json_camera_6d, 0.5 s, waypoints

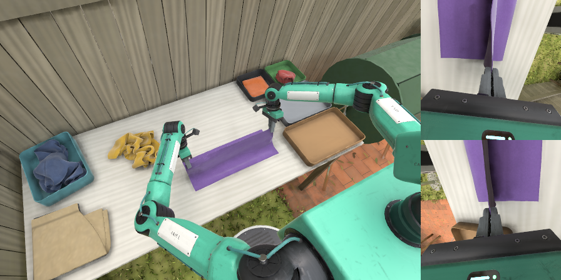R 319 -55 1172, 10 82 56, -41 -48 77, 2. L -103 118 1053, 23 77 60, 41 48 -78, 2. Base. Camera 1067, 2 -53 -85
{"right": {"position": [0.319, -0.055, 1.172], "rotation": [-0.907, 0.305, -0.290, -0.410, -0.483, 0.774], "gripper": 0.002}, "left": {"position": [-0.103, 0.118, 1.053], "rotation": [0.884, -0.419, 0.207, 0.410, 0.481, -0.775], "gripper": 0.002}, "base": [0.000, 0.000, 0.000]}

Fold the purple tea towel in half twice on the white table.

{"right": {"position": [0.305, -0.059, 1.217], "rotation": [-0.910, 0.305, -0.281, -0.392, -0.416, 0.820], "gripper": 0.001}, "left": {"position": [-0.118, 0.113, 1.098], "rotation": [0.882, -0.419, 0.217, 0.398, 0.416, -0.818], "gripper": 0.000}, "base": [0.000, 0.000, 0.000]}
